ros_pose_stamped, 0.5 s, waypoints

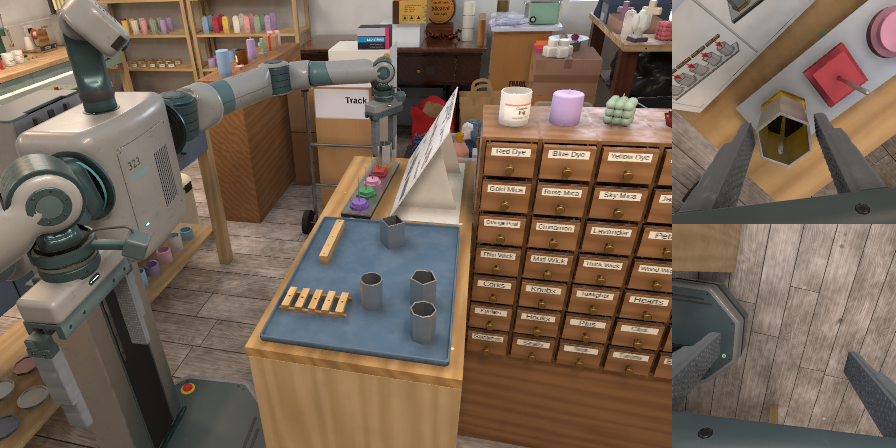R 306 -470 239, 0 0 -100, 0 -100 0, 128. L 539 711 78, 0 0 -100, -62 -79 0, 62. Camera 703 -872 715, -18 85 -50, 98 18 -6
right_pose: {position: {x: 0.3058, y: -0.4701, z: 0.2386}, orientation: {x: 1.000, y: 0.000, z: -0.001, w: 0.001}}
right_gripper: {position: 0.1280}
left_pose: {position: {x: 0.5385, y: 0.7109, z: 0.0780}, orientation: {x: 0.945, y: -0.327, z: 0.000, w: 0.001}}
left_gripper: {position: 0.0620}

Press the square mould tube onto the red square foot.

right_pose: {position: {x: 0.3055, y: -0.4704, z: 0.2386}, orientation: {x: 1.000, y: 0.001, z: -0.001, w: 0.001}}
left_pose: {position: {x: 0.5388, y: 0.7070, z: 0.1228}, orientation: {x: 0.945, y: -0.327, z: 0.000, w: 0.000}}
